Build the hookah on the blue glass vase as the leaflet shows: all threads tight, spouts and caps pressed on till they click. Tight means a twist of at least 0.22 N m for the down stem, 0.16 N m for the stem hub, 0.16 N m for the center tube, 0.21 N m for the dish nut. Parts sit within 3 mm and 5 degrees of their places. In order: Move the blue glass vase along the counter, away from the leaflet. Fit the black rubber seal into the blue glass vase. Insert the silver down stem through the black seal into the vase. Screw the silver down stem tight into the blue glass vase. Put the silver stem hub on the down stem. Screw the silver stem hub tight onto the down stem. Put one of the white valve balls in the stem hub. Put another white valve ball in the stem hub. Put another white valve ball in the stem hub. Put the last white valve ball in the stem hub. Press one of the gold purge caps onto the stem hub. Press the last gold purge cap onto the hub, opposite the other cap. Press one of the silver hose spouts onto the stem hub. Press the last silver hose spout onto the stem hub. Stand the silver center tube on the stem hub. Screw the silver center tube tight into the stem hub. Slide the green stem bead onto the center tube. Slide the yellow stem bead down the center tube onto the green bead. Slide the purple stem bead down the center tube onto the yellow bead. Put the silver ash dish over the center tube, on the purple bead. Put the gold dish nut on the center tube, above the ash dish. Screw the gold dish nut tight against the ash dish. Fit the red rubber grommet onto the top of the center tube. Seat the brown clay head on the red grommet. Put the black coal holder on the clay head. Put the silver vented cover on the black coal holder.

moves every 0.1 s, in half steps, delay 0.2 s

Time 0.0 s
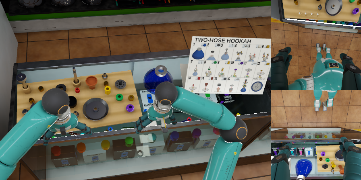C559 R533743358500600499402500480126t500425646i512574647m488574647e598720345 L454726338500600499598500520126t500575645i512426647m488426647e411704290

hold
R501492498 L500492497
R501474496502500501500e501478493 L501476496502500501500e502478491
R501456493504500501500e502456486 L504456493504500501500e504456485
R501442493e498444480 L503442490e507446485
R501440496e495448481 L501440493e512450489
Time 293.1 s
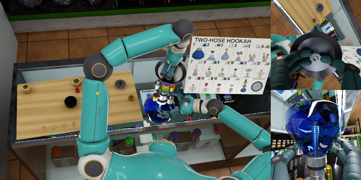C559 R549780404413541529469501405088t500448646i512559647m488546647e657764340 L546721406500600500551500586018t500519629i512483631m488483630e480679377

L497512503492500504500
L499512502
L499516502
L499520502
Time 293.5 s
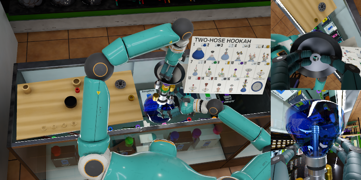C559 R549780404413541529469501405088t500448646i512559647m488546647e657764340 L546723406498600495551505586018t500519629i512483631m488483630e481680378

L500522503e496500499
L500520503
L499512502
L499508504
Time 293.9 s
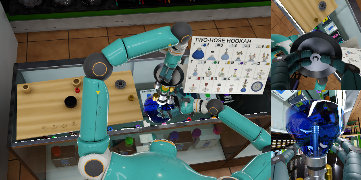C559 R549779404413541529469501405088t500448646i512559647m488546647e657764340 L546727406498600495551505586018t500519629i512483631m488483630e480681379

hold
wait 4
L500498503
hold
hold
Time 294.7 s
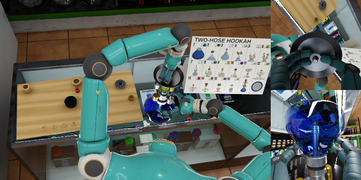C559 R549780404413541529469501405088t500448646i512559647m488546647e657764340 L546729406498600495551505586018t500519629i512483631m488483630e480681379

hold
L497516503
L497528503
L500528503
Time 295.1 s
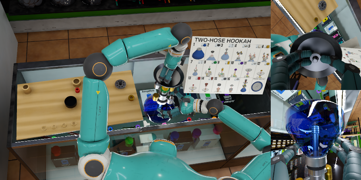C559 R549780404413541529469501405088t500448646i512559647m488546647e657764340 L546729406498600495551505586018t500519629i512483631m488483630e480681379

L500522503t500496499i500505497m500504498
Lt500499500i500502500m500501500
Lt500501500i500499500m500499500
Lt500502500i500498500m500498500
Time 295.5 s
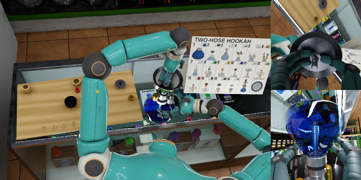C559 R549780404413541529469501405088t500448646i512559647m488546647e657764340 L546733406498600495551505586019t500519629i512483630m488483630e479682380

Lt500504500i500496500m500496500
Lt500505501i500495500m500495500
Lt500508502i500493500m500494500
Lt500508502i500493500
Lt500507502i500494500
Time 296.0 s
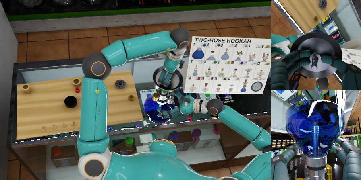C559 R549780404413541529469501405088t500448646i512559647m488546647e657764340 L546733406498600495551505586025t500522628i512480631m488479631e479682380

L500498503
L500476503i500499500
L499448502i500501500
L500436500t500498500i500502500
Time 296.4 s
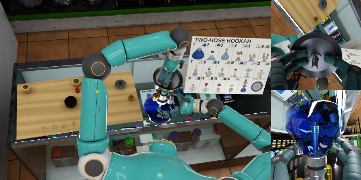C559 R549780404413541529469501405088t500448646i512559647m488546647e657764340 L546733406498600495551505586037t500528630i512473630m488475631e479682380

L499442502t500496499
L500466503
L500490503
L500500503
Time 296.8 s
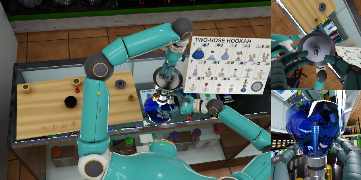C559 R549780404413541529469501405088t500448646i512559647m488546647e657764340 L546721406499600495551505586036t500528630i512474630m488475631e481679377

hold
hold
Lt500504505i500495505m500495505
Lt500517514i500481514m500481514
Lt500534517i500464517m500464517
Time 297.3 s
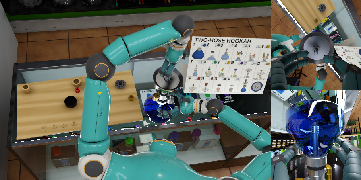C559 R549780404413541529469501405088t500448646i512559647m488546647e657764340 L546719406498600495551505586034t500526630i512475631m488475631e482679377

Lt500541511i500460511m500460511
Li500474504m500473504
Lt500518498i500488499m500487499
Li500494499m500494499
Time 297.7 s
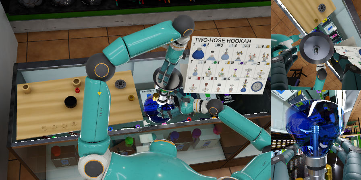C559 R549780404413541529469501405088t500448646i512559647m488546647e657764340 L546720406498600495551505586110t500563647i512436648m488436648e482679377

Li500495499m500496499
L497502503500498500500t500497500i500502499m500502499
L481500510500482500500t500486500i500512500m500511500
L462496518500462500500m500511500
L451496522501444498500t500489500i500511500m500511500
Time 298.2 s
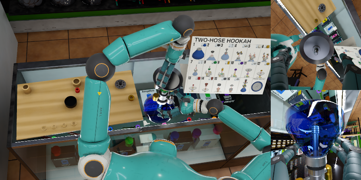C559 R549780404413541529469501405088t500448646i512559647m488546647e657764340 L545720406498600495551505586126t500574645i512427647m488428647e482679377

L448500525503434500500t500494500i500511500m500510500e460488485
L454504521502430501500t500495500i500511500m500510500e466486482
L459504518500430500500t500496500i500511500m500511500
L462508518500430500500t500494500i500511500m500510500
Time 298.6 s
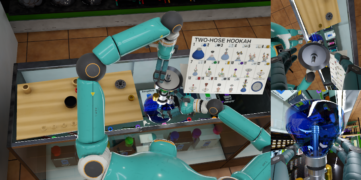C559 R549780404413541529469501405088t500448646i512559647m488546647e657764340 L536719410500600496515504599100t500559646i512443647m488442647e474678375

L462502518503430500500t500493500i500511500m500511500
L462506518502430501500t500492500i500511500m500511500
L462508518502430501500t500492500i500512500m500511500
L461510519502428501500t500491500i500510500m500512500e484488482
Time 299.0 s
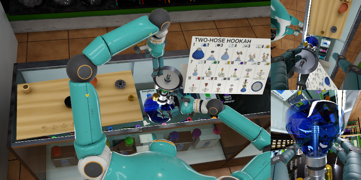C559 R549780404413541529469501405088t500448646i512559647m488546647e658764340 L528720413502600498463503593080t500553646i512456647m488454647e467676372

L455514523500428503500t500491500i500505500m500505500e480494486
L452524523500434503500t500491500i500504500m500505500e468508497
L452542523499440502500t500489500e464516506
L465558517499462502500t500497499i500505499m500506499e464522512
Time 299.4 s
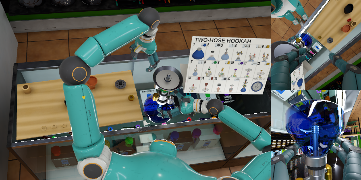C559 R549779404413541529469501405087t500448646i512559647m488546647e657764340 L519722417501600499420501560059t500543646i512467647m488466647e463674369

L482558509501486498500t500498499i500501499m500502499e466524516
L493566505500498500500t500496499i500502499m500503499e476526519
L497566503t500496500i500499500m500499500
L500566503
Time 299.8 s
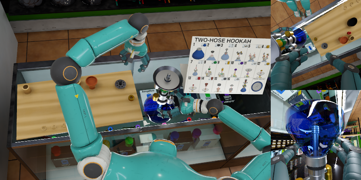C559 R549780404413541529469501405087t500448646i512559647m488546647e657764340 L511733420501600499406501535048t500535645i512471646m488470647e455679372

L500566503
L500566503
L502566501
L500568503
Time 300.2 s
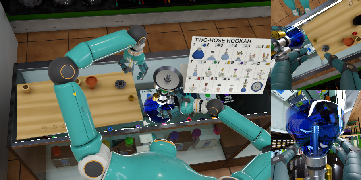C559 R549780404413541529469501405087t500448646i512559647m488546647e657764340 L511747420500600500406500535044t500532645i512470646m488470646e453683375

L499568502
L499566502
L500566503
L500566503
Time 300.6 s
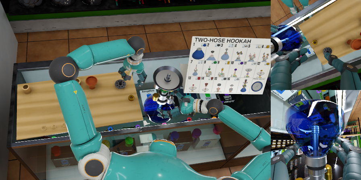C559 R549780404413541529469501405087t500448646i512559647m488546647e657764340 L511762420500600499406500535044t500532645i512470646m488470646e452687378

L500566503e510514516
L500566500
L502564501
L500558503
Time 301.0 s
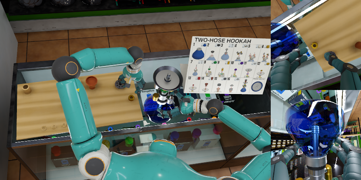C559 R549780404413541529469501405087t500448646i512559647m488546647e657764340 L511776420500600499406500535044t500532645i512470646m488470646e454690382

L500546503
L499526502
hold
hold
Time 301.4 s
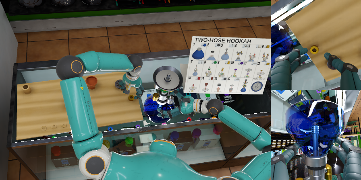C559 R549780404413541529469501405087t500448646i512559647m488546647e657764340 L511788420500600499406501535044t500532645i512470646m488470646e456694386

L502520501
L503536500
L502536501
L502524501
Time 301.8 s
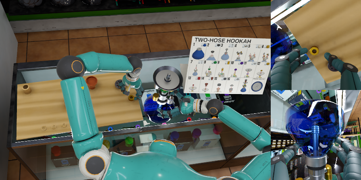C559 R549779404413541529469501405087t500448646i512559647m488546647e657764340 L511790420501600500406501535044t500532645i512470646m488470646e456695386

L499514502
hold
hold
L500502503t500495500i500504500m500505500
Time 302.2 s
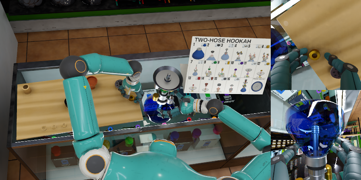C559 R549779404413541529469501405087t500448646i512559647m488546647e657764340 L512796420500600499406501535044t500532645i512470646m488470646e457697388

L500500503
Li500504500
Lt500495500i500504500m500505500
Lt500495500i500504500m500504500
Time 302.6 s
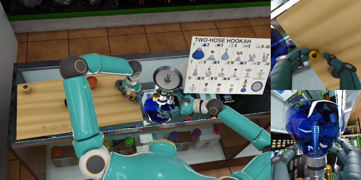C559 R549780404413541529469501405087t500448646i512559647m488546647e657764340 L512796420500600499406501535037t500528645i512473646m488473646e457697388

Li500504500m500504500
Lt500496500i500504500m500504500
Lt500496500i500504500m500504500
Lt500496500i500504500m500504500
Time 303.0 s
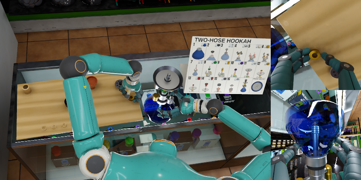C559 R549780404413541529469501405087t500448646i512559647m488546647e657764340 L512796420500600499406501535028t500523645i512477646m488478646e457697388

L499498502t500496500i500504500m500501500
L499486502t500501500i500504500m500499500
L500476500t500499500i500499500m500501500
L502482501t500493498i500504499m500506499
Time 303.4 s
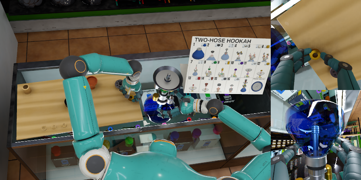C559 R549780404413541529469501405087t500448646i512559647m488546647e657764340 L512795420500600499406501535023t500520646i512481646m488479647e457697388

L500494503t500487495i500507497m500510497
Lt500486495i500510497m500511497
L499502502t500500502i500501501m500501501
Lt500502503i500500502m500501502
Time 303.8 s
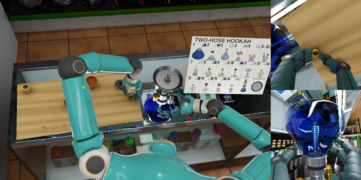C559 R549780404413541529469501405087t500448646i512559647m488546647e657764340 L512792420500600500406501535009t500512643i512485645m488485645e456696387

Lt500502503i500500502m500501502
Lt500498501i500503501m500504501
L500502500t500496501i500504501m500505500
Lt500496500i500504500m500505500
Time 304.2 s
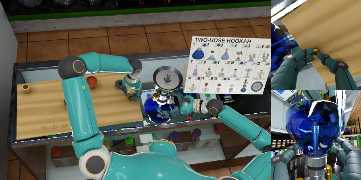C559 R549779404413541529469501405087t500448646i512559647m488546647e657764340 L512792420500600499406501535006t500511645i512487646m488488647e456696387

Lt500495500i500505500m500506500
Li500506500
Lt500495498i500504498m500504498
L499496502t500489495i500509496m500509496
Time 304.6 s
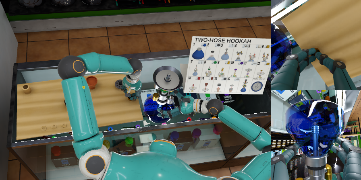C559 R549779404413541529469501405087t500448646i512559647m488546647e657764340 L512792420500600499406501535000t500506645i512492647m488493647e456696387

L499484502t500484492i500512494m500512494
L500482503t500489494i500508496m500508496
L500490503t500505499i500495500m500495499
Lt500519501i500482501m500483500
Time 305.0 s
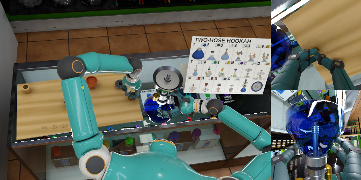C559 R549779404413541529469501405087t500448646i512559647m488546647e657764340 L512790420500600500406501535000t500502644i512496645m488496646e456695386

Lt500524502i500477501m500476501
Lt500523502i500479501
Lm500487501
hold
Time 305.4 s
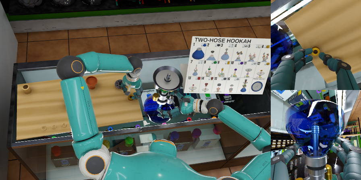C559 R549779404413541529469501405087t500448646i512559647m488546647e657764340 L512789420500600499406501535023t500520645i512480646m488480646e456695386

Li500498500
hold
hold
L499516504502502501500
L498530506
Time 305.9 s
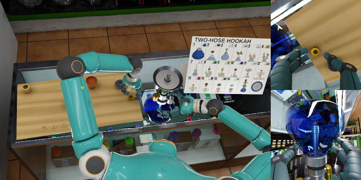C559 R549779404413541529469501405087t500448646i512559647m488546647e657764340 L512789420500600499406501535041t500530646i512471646m488471647e456695386

L498532506
L499524504
L499520502
L500516500
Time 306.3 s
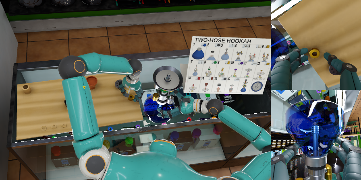C559 R549779404413541529469501405087t500448646i512559647m488546647e657764340 L511794421500600500407500536041t500530646i512471646m488471647e457697388

L502510501
hold
Li500499501
hold
Lt500496500i500503501m500503501
L497508503498500499500t500488500i500510501m500510501
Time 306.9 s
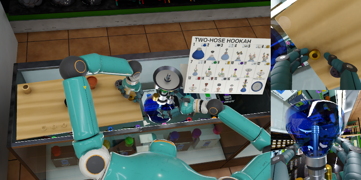C559 R549780404413541529469501405087t500448646i512559647m488546647e657764340 L511796421500600500407500536041t500531645i512472646m488472646e457698388

L497506503498500496500t500493499i500504500m500504500
L495508503498500496500t500487496i500510497m500511497
Lt500482493i500515495m500515495
Li500513496
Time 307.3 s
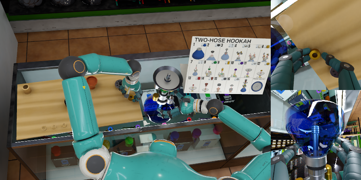C559 R549780404413541529469501405087t500448646i512559647m488546647e657764340 L511796421502600500407502536028t500523645i512478647m488478647e456698388

Lt500487496
Li500509498
hold
hold
